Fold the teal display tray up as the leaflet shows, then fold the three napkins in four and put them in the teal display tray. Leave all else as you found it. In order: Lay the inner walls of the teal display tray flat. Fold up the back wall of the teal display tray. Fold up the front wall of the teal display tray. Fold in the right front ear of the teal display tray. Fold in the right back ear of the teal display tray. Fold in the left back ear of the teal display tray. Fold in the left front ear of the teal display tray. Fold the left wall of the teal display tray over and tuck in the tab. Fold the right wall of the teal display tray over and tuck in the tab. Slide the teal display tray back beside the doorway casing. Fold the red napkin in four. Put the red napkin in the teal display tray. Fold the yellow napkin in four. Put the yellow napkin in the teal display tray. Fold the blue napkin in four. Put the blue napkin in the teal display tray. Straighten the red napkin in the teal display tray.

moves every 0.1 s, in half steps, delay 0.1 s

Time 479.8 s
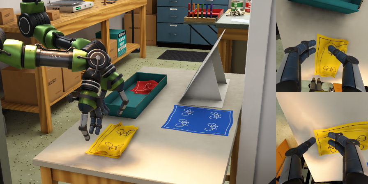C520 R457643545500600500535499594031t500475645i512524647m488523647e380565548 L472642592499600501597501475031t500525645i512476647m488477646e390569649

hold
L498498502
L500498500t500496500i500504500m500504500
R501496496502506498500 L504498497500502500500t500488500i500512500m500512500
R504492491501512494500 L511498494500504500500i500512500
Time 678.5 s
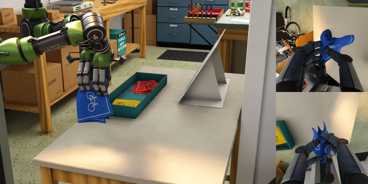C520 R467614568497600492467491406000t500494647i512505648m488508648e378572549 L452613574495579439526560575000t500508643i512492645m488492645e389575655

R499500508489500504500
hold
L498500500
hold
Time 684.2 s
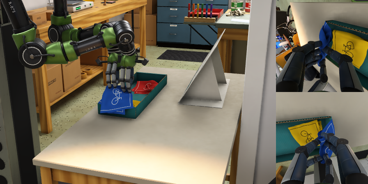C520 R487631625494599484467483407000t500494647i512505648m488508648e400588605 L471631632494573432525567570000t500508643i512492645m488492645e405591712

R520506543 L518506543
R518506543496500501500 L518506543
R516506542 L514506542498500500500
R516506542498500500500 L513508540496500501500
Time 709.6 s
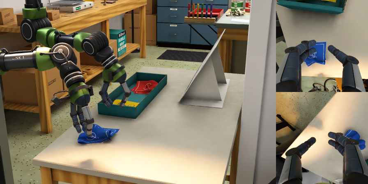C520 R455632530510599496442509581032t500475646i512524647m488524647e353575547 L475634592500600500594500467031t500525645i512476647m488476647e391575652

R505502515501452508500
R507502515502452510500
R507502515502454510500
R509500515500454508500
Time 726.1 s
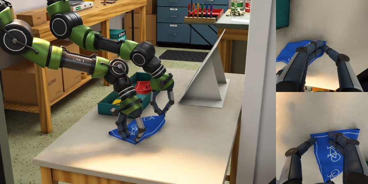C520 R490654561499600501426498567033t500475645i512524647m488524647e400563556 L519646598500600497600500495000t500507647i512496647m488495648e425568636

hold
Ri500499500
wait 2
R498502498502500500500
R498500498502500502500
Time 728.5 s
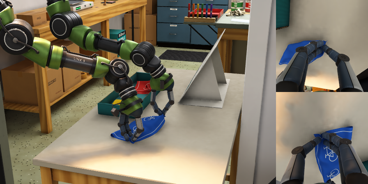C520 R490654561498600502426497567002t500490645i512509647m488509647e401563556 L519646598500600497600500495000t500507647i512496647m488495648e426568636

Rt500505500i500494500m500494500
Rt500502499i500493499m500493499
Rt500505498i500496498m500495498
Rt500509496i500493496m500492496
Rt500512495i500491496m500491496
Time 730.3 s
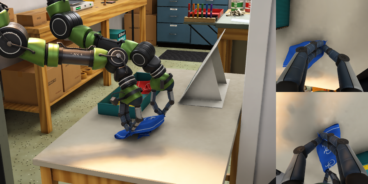C520 R490644561498600502426497567000t500492646i512505647m488504647e396565555 L519646598500600497600500495000t500507647i512496647m488495648e425568636

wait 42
R500482488500494500500 L497480493500502500500
R502464477500490498500 L493462487502506500500
R505450471500486498500 L491446483502508500500
R505446471500484498500 L488444482502508500500
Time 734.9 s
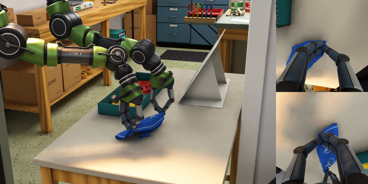C520 R491640558498600501423498564000t500492646i512505647m488504647e394566554 L519641596500600497600500493000t500507647i512496647m488495648e424568636

R504444469500484498500 L490442481502510500500
R504446469498484498500 L492444481502510500500
R504448469498484498500 L493442483502510500500
R506448468498484498500 L493442483502510500500
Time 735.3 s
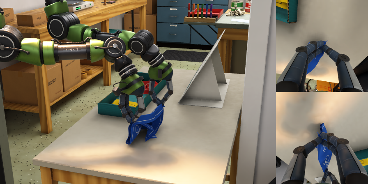C520 R492632554499600501418499557000t500492646i512505647m488504647e392567552 L518632594500600498599500488000t500507647i512496647m488495648e423568636

R506448468500482498500 L493442483502508500500
R506446468500484498500 L492442481502508500500
R504444467500486500500 L490442478502508500500
R504440465500488500500 L489440474502510500500
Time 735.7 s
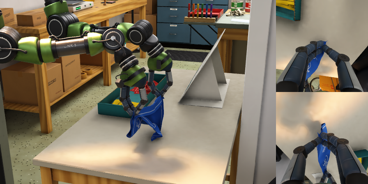C520 R493623548500600500413500549000t500492646i512505647m488504647e391568550 L517623591500600500599500483000t500507647i512496647m488495648e423568635

R503440463500490500500 L491442471500510500500
R503440463500492500500 L492442471500510500500
R503440463500492500500 L492442469500510502500
R503440463500492500500 L492440469500510502500
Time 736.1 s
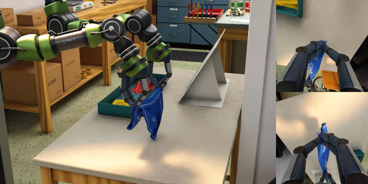C520 R494613542500600500410500544000t500492646i512505647m488504647e392568548 L515613586500600500597500477000t500507647i512496647m488495648e423568633

R503442461500492500500 L491440471500508500500
R503444461500492500500 L491440471500508500500
R501444461500492500500 L491440471500510500500
R501442463500492500500 L491440471500510500500
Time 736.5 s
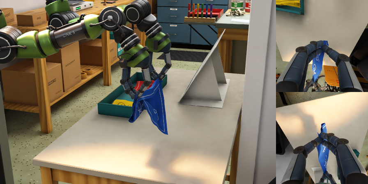C520 R495603535500600500408500539000t500492646i512505647m488504647e394567546 L514603580500600500596500472000t500507647i512496647m488495648e425567631

R503440463500492500500 L491442473500510500500
R504442465500492500500 L491444473500508500500
R501460475 L492460481
L494478489
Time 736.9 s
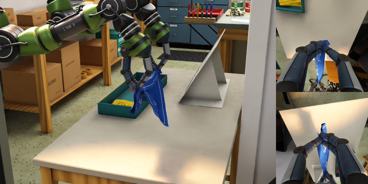C520 R496593528500600500406500534000t500492646i512505647m488504647e398565543 L513593575500600500594500466000t500507647i512496647m488495648e428565627

R497492496
R498496500
hold
hold
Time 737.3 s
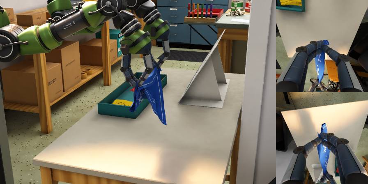C520 R496592528500600500406500534000t500492646i512505647m488504647e398565542 L513592575500600500594500466000t500507647i512496647m488495648e428564627

hold
hold
hold
hold
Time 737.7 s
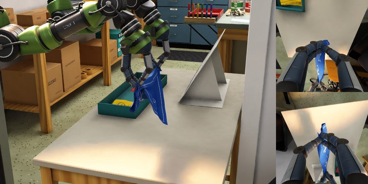C520 R496592528500600500406500534000t500492646i512505647m488504647e398565542 L513592575500600500594500466000t500507647i512496647m488495648e428564627

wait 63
Rt500508497i500493497m500494497
Rt500504498i500498498m500498498
Rt500499499i500503499m500503499
Rt500497500i500505499m500505500
Rt500496500m500505500
hold
hold
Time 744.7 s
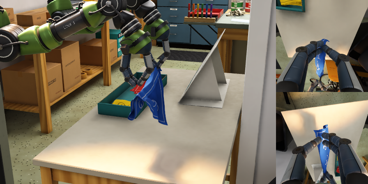C520 R496592528500600500406500534001t500490645i512509646m488508647e398565542 L513592575500600500594500466000t500507647i512496647m488495648e428564627

hold
hold
hold
hold
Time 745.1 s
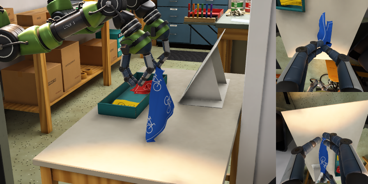C520 R496592528500600500406500534004t500489645i512510646m488510647e398565542 L513592575500600500594500466000t500507647i512496647m488495648e428564627

hold
hold
hold
hold
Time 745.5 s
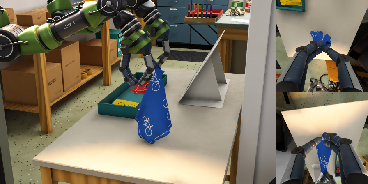C520 R496592528500600500406500534004t500489645i512510646m488510647e398565542 L513592575500600500594500466000t500507647i512496647m488495648e428564627

hold
hold
hold
hold
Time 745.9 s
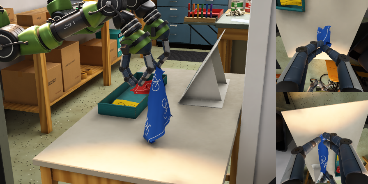C520 R496592528500600500406500534004t500489645i512510646m488510647e398565542 L513592575500600500594500466000t500507647i512496647m488495648e428564627

hold
hold
hold
hold
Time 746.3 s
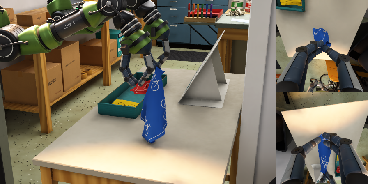C520 R496592528500600500406500534004t500489645i512510646m488510647e398565542 L513592575500600500594500466000t500507647i512496647m488495648e428564627

hold
hold
hold
hold
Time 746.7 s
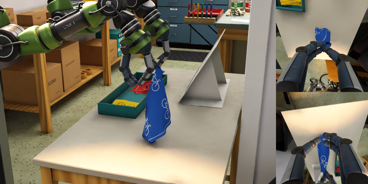C520 R496592528500600500406500534004t500489645i512510646m488510647e398565542 L513592575500600500594500466000t500507647i512496647m488495648e428564627

hold
hold
hold
hold
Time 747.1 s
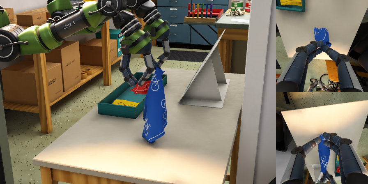C520 R496592528500600500406500534004t500489645i512510646m488510647e398565542 L513592575500600500594500466000t500507647i512496647m488495648e428564627

hold
hold
hold
hold
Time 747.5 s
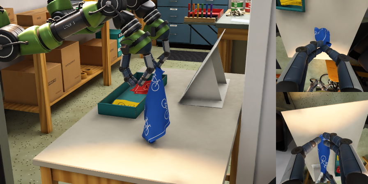C520 R496592528500600500406500534004t500489645i512510646m488510647e398565542 L513592575500600500594500466000t500507647i512496647m488495648e428564627

hold
hold
hold
hold
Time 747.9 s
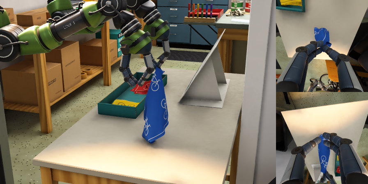C520 R496592528500600500406500534004t500489645i512510646m488510647e398565542 L513592575500600500594500466000t500507647i512496647m488495648e428564627

hold
hold
R494502501t500491500i500509500m500509500 L490504502
R492504500t500486500i500514500m500514500 L480512504498500498500
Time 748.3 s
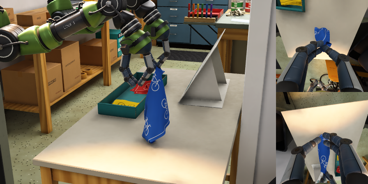C520 R496592528500600500406500534004t500489645i512510646m488510647e398565542 L513592575500600500594500466000t500507647i512496647m488495648e428564627

R487510498 L462522505497500494500
R485516497500502500500 L451530509497500493500
R483520495 L441538511496500491500
R483522495 L441544513497500493500
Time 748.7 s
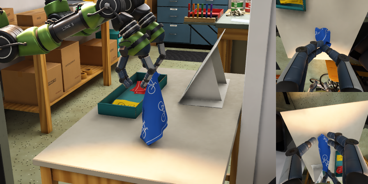C520 R495594527500600500406500534030t500475645i512523646m488523647e396565542 L508595575502600499594497466000t500507647i512496647m488495648e423567629

R485522495500502500500 L441546513497498493500
R485522497 L446546514499498492500
R483524497500502500500 L446546516499500492500
R481522497 L446546518499500492500
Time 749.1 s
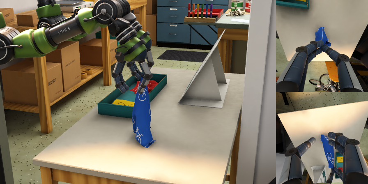C520 R492598526500600501407500536032t500475645i512524646m488524647e393567542 L497604578508600497594492467000t500507647i512496647m488495648e409572638

R483522497500502498500 L444546517497500493500
R483520497 L444546517496500491500
R483522495500502500500 L446548518496500491500
R485520495500502500500 L446550518497500493500
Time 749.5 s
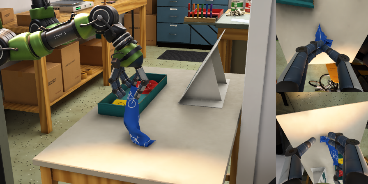C520 R490602526500600500407500536032t500475645i512524646m488524647e390568543 L490611580512599496594487467000t500507647i512496647m488495648e402574643

R485520495 L446550518497500493500
R485522497498502500500 L446550516496500491500
R483522495 L444548519496502489500
R483522495500502500500 L445546521496502489500
